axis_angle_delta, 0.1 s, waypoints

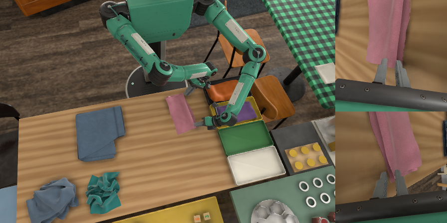R 407 106 31, 25 -66 -71, 0 -73 68, 17. L 625 107 29, -26 -65 -71, 0 74 -67, 18. Base. Camera 1039 -225 1293, -39 13 -91, 25 97 3

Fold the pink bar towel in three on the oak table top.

right position: 0.1 1.8 2.4; rotation: 1.00 -0.01 0.01 11.0
left position: 0.0 1.9 2.4; rotation: 1.00 -0.01 0.00 10.9
base: 0.0 0.0 0.0
